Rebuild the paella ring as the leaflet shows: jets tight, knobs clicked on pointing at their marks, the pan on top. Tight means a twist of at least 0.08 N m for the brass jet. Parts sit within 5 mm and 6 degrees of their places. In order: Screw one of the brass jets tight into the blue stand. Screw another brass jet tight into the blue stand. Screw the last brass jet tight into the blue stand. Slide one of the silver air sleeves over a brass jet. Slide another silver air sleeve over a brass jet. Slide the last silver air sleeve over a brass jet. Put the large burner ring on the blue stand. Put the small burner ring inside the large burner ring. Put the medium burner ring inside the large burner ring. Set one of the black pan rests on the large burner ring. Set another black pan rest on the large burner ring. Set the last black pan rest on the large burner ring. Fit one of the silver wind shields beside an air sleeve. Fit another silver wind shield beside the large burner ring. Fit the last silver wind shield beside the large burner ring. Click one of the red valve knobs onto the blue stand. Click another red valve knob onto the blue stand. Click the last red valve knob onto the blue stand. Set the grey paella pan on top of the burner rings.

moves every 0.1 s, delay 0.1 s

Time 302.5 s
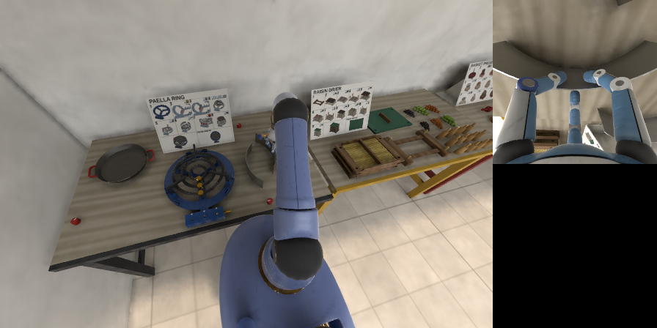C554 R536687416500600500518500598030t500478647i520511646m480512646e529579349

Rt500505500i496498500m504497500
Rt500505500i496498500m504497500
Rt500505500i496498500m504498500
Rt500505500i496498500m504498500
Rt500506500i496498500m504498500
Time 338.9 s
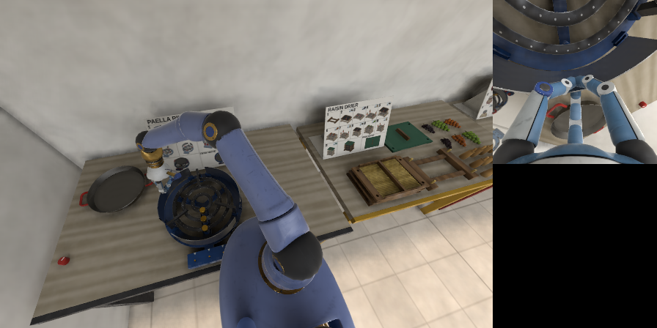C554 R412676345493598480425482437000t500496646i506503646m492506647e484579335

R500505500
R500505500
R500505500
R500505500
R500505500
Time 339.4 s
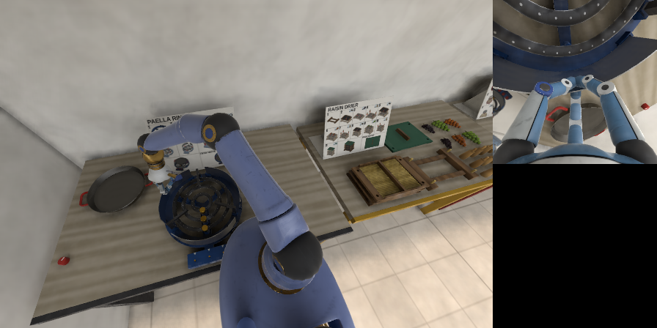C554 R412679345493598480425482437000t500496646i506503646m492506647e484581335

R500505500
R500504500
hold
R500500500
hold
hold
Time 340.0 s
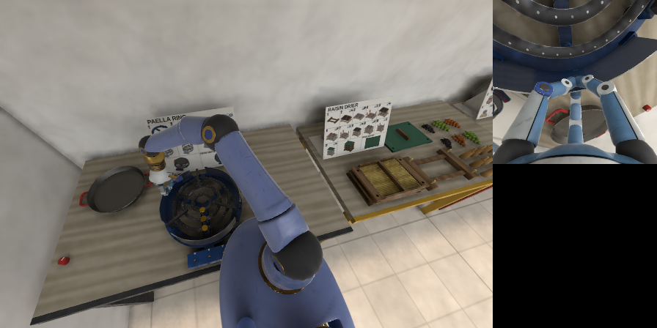C554 R411681345493598480425482437000t500496646i506503646m492506647e483582335

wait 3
Rt500521485i474485477m529482476
Rt500509492i485491487m517488486
Rt500492499i503502498m499499497
Rt500485501i512507501m490504500
R500500500t500486502m489506501
Ri511508503m490505502
Ri505504501m496502501
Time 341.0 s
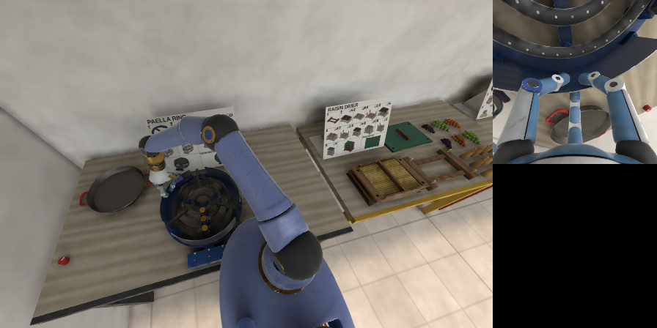C554 R411681345493598480425482437021t500481646i516508646m483510646e483582335

Ri501501500
Rm501500500
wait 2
R501495501
R503489501
R510482501500503500500
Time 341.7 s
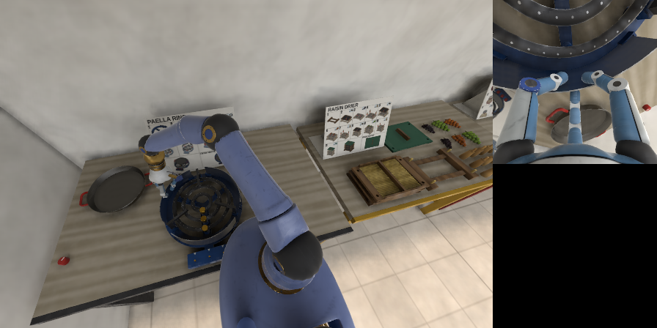C554 R412679346493598480425482437026t500479647i518511647m482511647e484582335

R520478501501506500500t500498500i502501500m498501500
R533478501501508500500t500492500i507504500m493504500
R542482501501511500500t500492500i508504500m493504500
R546486507501512500500m494503500
R548489514501512500500
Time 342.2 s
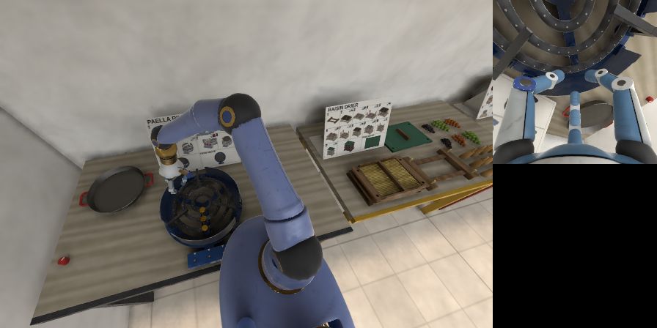C554 R428669347489598484416482449040t500472647i524514646m476514647e496566333

R549492523500513500500i501501500
R549496531500513499500
R548499537501512499500
R548500541502512500500
R549500543501513500500
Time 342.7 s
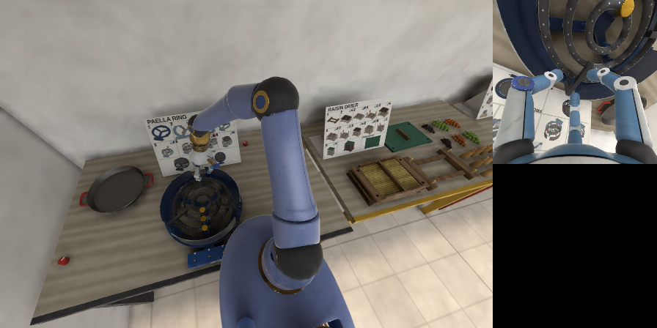C554 R454666363485598489406483470044t500470647i526515647m474515647e515557332

R549500543501513499500
R549500542502513499500
R549500540502513499500
R549500540502512499500
R549500542502512499500
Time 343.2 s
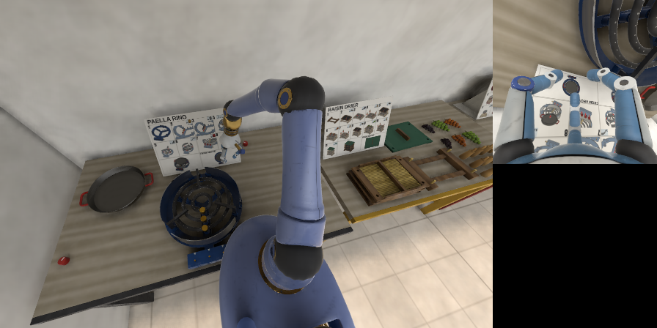C554 R484666388484599496401484496044t500470647i526515647m474515647e531559336

R548499543502513499500
R546501543502513499500
R539508541502513499500
R532514540502513499500
R523520538502513499500
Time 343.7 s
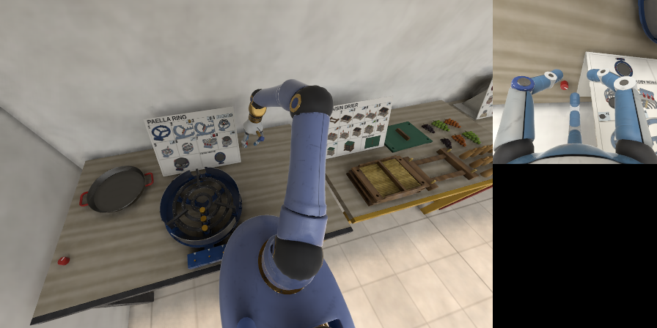C554 R506668409485599501403485518044t500470647i526515647m474515647e538566341

R515524535503512499500
R506526533503511499500
R498526530502510499500
R489525525502508499500
R483524520502506499500
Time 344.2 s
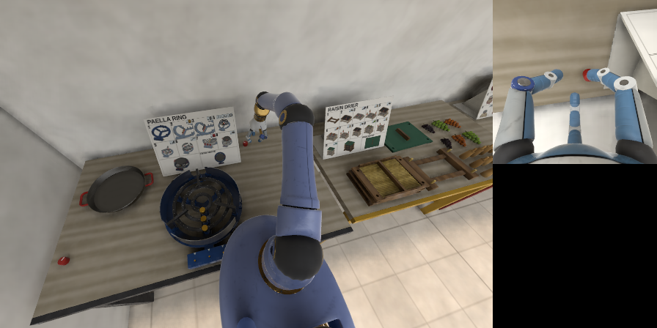C554 R511682428487599506408486537044t500470647i526515647m474515647e535585351

R478521514501504500500
R476517509501502500500
R480510504
R487505502
R494502501
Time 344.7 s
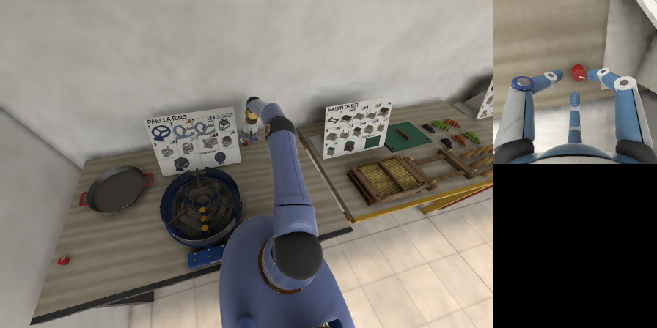C554 R501690433488599508410486542044t500470647i526515647m474515647e526600355

hold
hold
hold
R498503500500497500500
R496507501501493499500
R496513501501493499500
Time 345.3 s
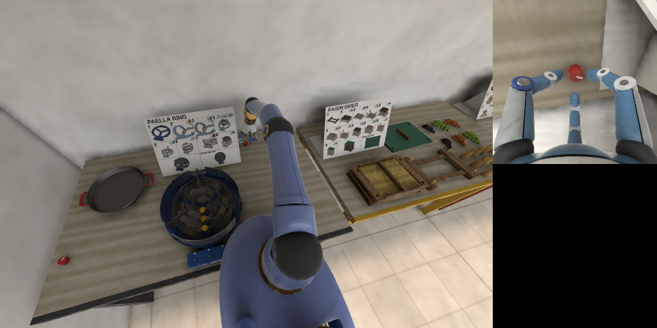C554 R499691434488599508409486540044t500470647i526515647m474515647e525601355

R497516501501495500500
R498514500500497500500
R499509500
hold
R500501500
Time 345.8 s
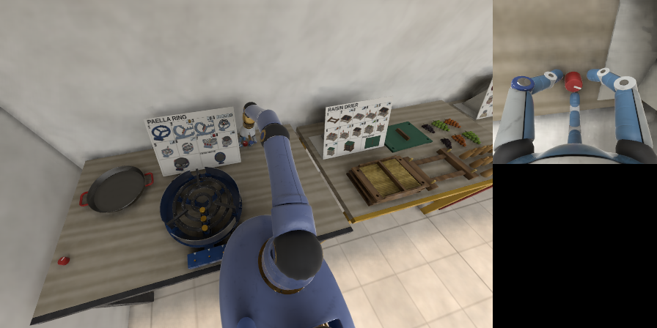C554 R498698434488599507406486532043t500471647i526515647m474515647e523608356

Rt500503500i498499500m503498500
Rt500505500i496498500m505497500
hold
Rt500505500i496498500m505497500
Rt500505500i496497500m505497500
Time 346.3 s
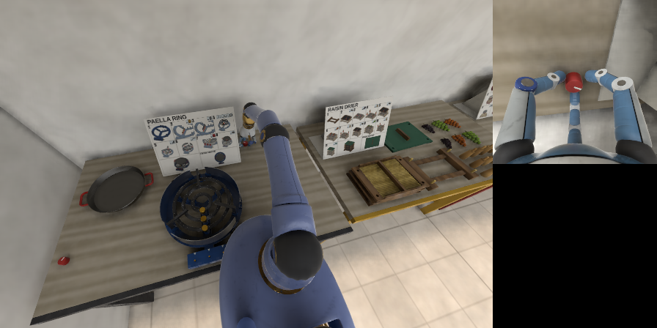C554 R498698434488599508406486532034t500476646i523513647m478512647e523608356

Rt500505500i496497500m505497500
Rt500505500i496497500m505497500
Rt500499500i496498500m500500499
Rt500504498i496498498m506497497
Rt500509496i489494494m513492493
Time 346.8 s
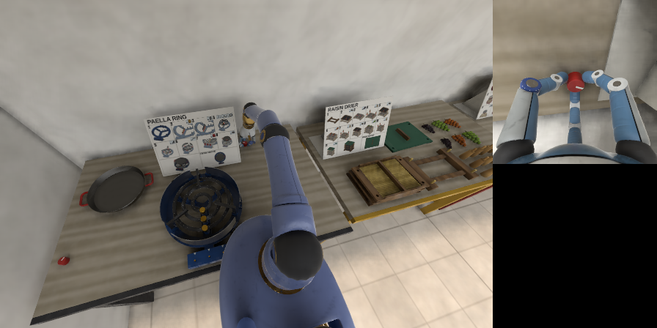C554 R498698434488599508406486532027t500479647i519511647m481511647e523608356

Rt500512495i487493493m516491492
Rm515491493
hold
Rm514491493
hold
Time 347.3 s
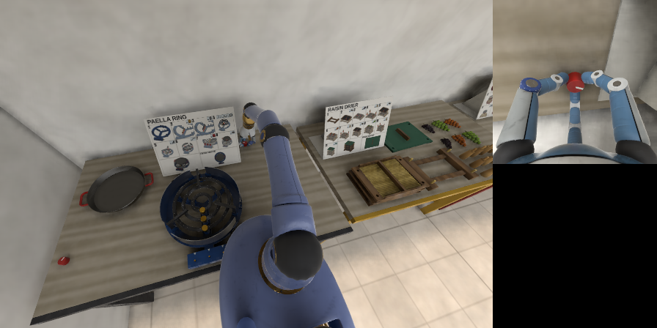C554 R498698434488599508406486532024t500480646i518510646m483510647e523608356

hold
R500495500
R502490498
R508484494
R516479490
R524479485t500511495i487493493m515490492
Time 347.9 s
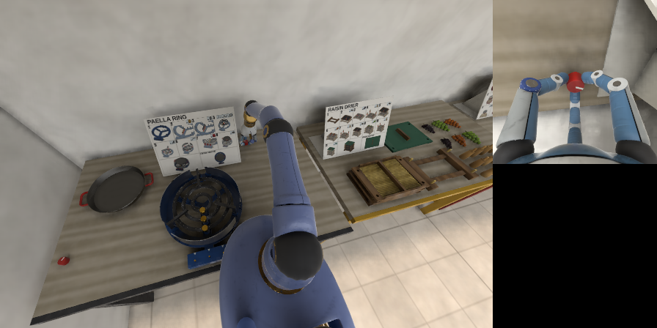C554 R502692431488599508406486532024t500480646i518510646m483510647e527598355

R529480479t500513494i485492492m517489491
R530477472t500514493i483491491m518488489
R528472467t500515493m519488489e528454479
R528467462i483491491
R528464459
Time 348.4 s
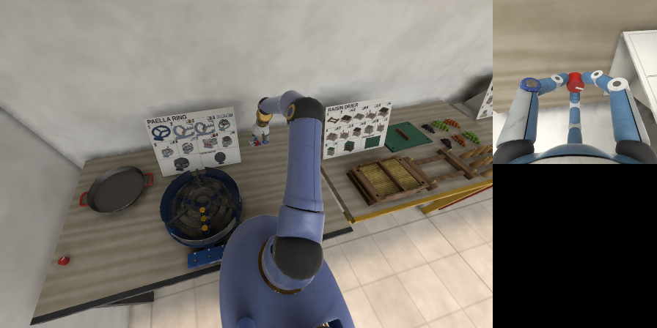C554 R516680418488599509406486532023t500481646i518510646m483510647e539578347

R527463457
R525463457
R522468462
R518474470
R512481481
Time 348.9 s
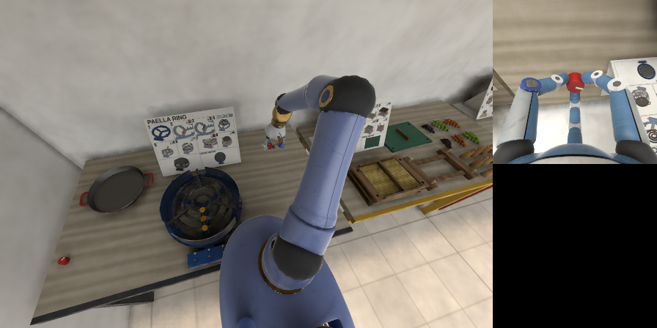C554 R529661396488599509406486532023t500481646i518510646m483510647e548553327

R507488489
R504495496t500512495i485493493m516488491
R501498499t500510496i488494495m514490493
hold
hold
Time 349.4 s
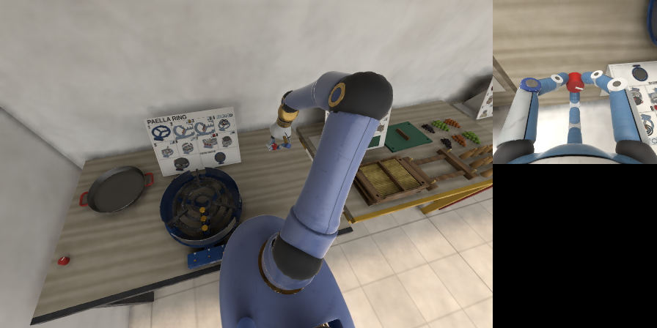C554 R532657391488599508406486532024t500481646i518510646m482510647e549548321

B500501500
B498504500
B496508500
B494512500
B492516500
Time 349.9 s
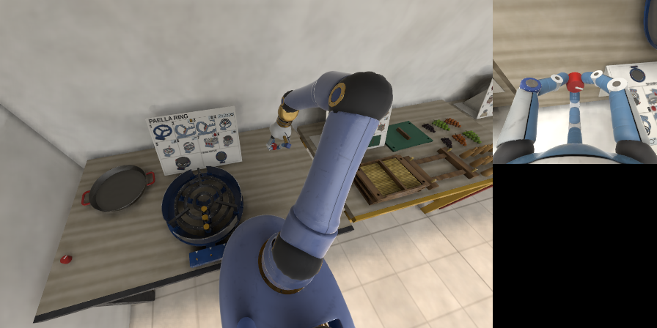C554 R532657391488599508406486532024t500480646i518510646m482510647e550549321

B490520500
B489524500
B487527500
B485530500
B484534500
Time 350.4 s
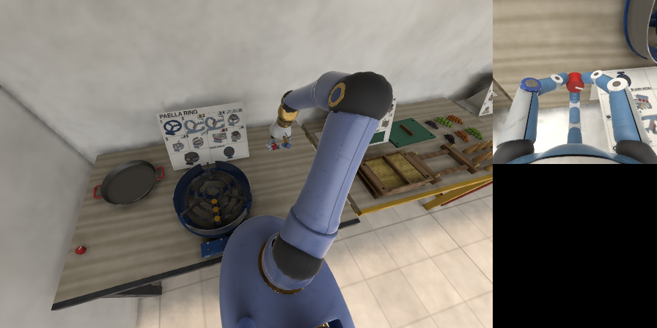C554 R532657391488599507406486532024t500480646i518510646m482510647e551549322

B483536500
B481539500
B480540500
B479542500
B479544500
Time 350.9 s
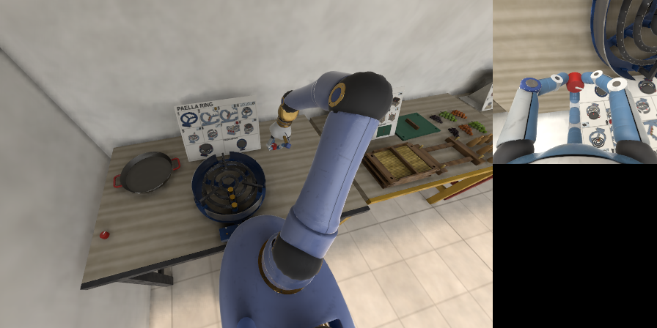C554 R532657391488599508406486532024t500480646i518510646m482510647e549549321

B479545500
B478545500
R500500500 B478544500
B478544500
B479544500
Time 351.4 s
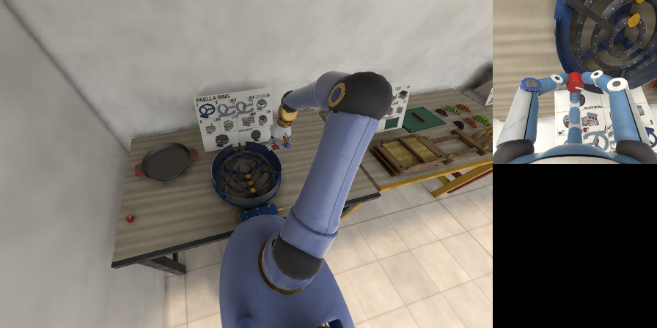C554 R532657391488599508406486532024t500480646i518510646m482510647e551549323

B480543500
B480541500
B481539500
B482537500
B484534500
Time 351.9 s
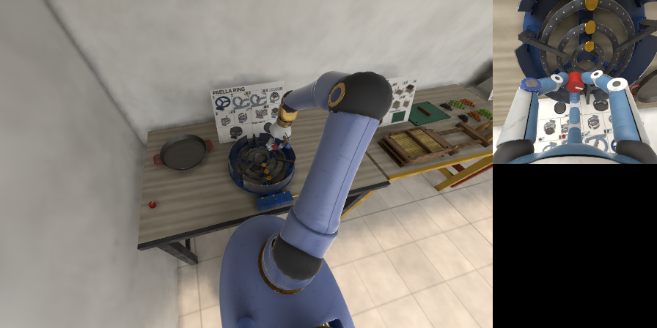C554 R532657391488599508406486532024t500480646i518510646m482510647e551549323

B485531500
B486528500
B488524500
B490521500
B492517500
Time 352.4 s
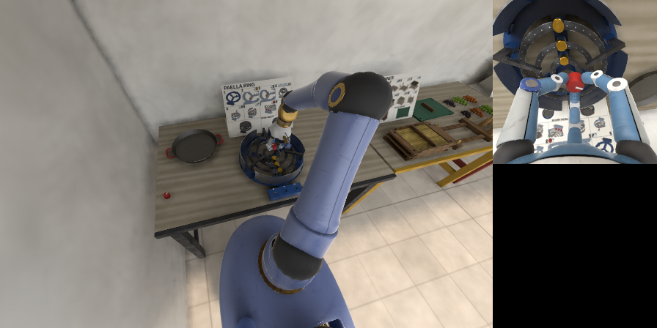C554 R532657391488599508406486532024t500480646i518510646m482510647e551549322

B494513500
B495509500
B498505500
hold
hold
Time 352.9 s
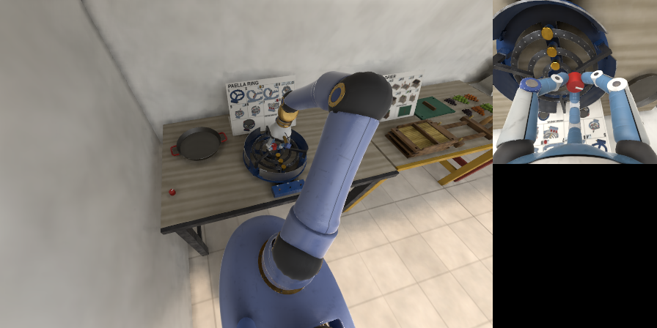C554 R532657391488599508406486532024t500480646i518510646m482510647e550549321

hold
hold
hold
R505498492500504500500
R510496481500510500500
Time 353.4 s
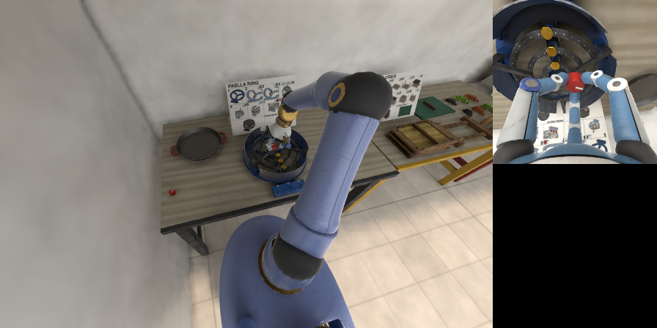C554 R533657391488599508407486533024t500480646i518510646m482510647e549549321

R517497469499517499500
R522500461499523499500t499511495i488494494m515489491
R523506461499525499500t499513494i486493493m517488490
R523513463498526499500t499514493i484492491m519487489
R520520466498527499500t499515493i483491491
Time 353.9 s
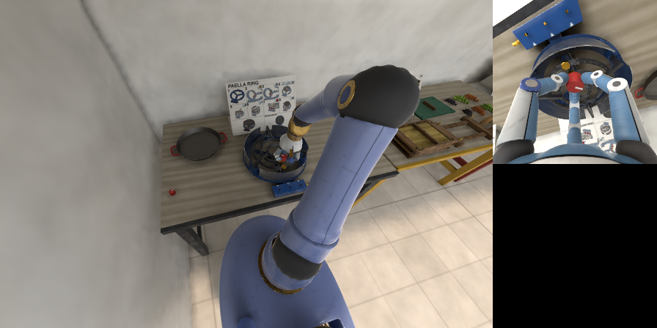C554 R543658373493599511426488566024t500481646i517510646m482510647e547540309

R518526469498527500500t499515493m520487488
R515532474498524500500t499515493
R511537479498521499500
R508538485499518499500
R506535490499514499500
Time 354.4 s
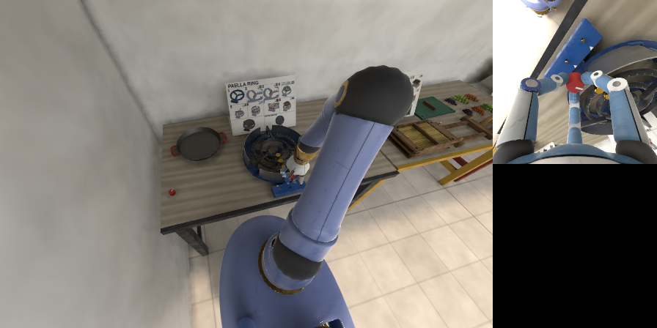C554 R551675358498599510463490593023t500481646i517510646m482510647e547541311

R504526494499509499500
R502515497500505499500
R501507498
R500502499500500500500
hold
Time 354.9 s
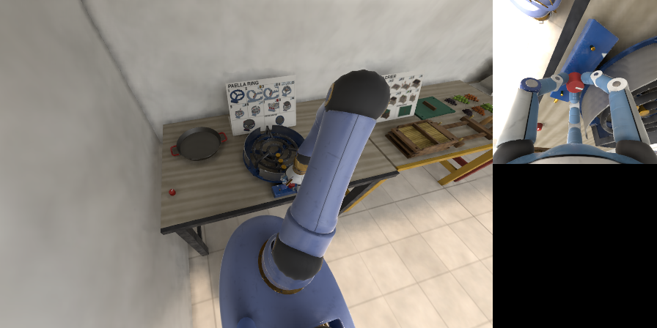C554 R553685356500600509475491596023t500481646i517510646m482510647e547548320

hold
R500500500501500500500
R499501500506502499500
R499503499510505498500
R499504498
R500505499502501500500
